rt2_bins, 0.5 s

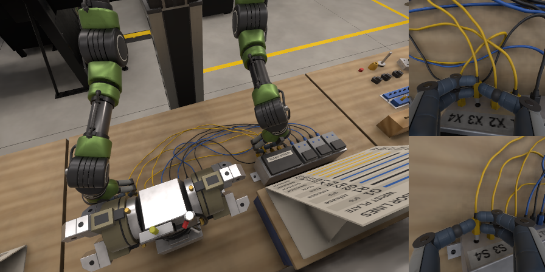R 579 -380 37, -10 34 -93, -10 93 35, 4, tips 0 -11 128, 12 8 131, -12 11 131. L 580 139 35, -5 -14 -99, 14 98 -15, 4, tips 0 11 128, 12 -10 130, -12 -11 131. Base. Camera 853 -192 691, -52 18 -84, 34 94 -1

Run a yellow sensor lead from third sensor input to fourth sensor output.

0 131 129 129 128 134 124 255 128 131 126 128 126 126 128 125 125 132 128 128 126 131 135 255 128 126 126 128 130 126 128 130 126 128 128 128
